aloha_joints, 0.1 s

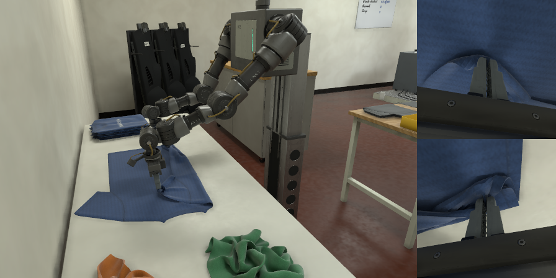R joints 27 -3 3 56 -17 -105 16, 491 -222 829, -37 -1 -93, 1 -100 0, 4. L joints 42 -2 -3 34 -4 -80 3, 620 226 838, -8 0 -100, -8 -100 0, 4. Torso joints 928. Base. Camera 746 1288 1446, -29 -88 -36, -95 32 -2
[0.728, -0.030, -0.049, 0.593, -0.075, -1.405, 0.054, 0.03, 0.468, -0.053, 0.052, 0.979, -0.301, -1.840, 0.285, 0.04, 0.928, 0.000, 0.000, 0.000]

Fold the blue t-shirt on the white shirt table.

[0.741, -0.030, -0.049, 0.566, -0.074, -1.391, 0.052, 0.18, 0.471, -0.051, 0.054, 0.976, -0.301, -1.840, 0.283, 0.18, 0.928, 0.000, 0.000, 0.000]
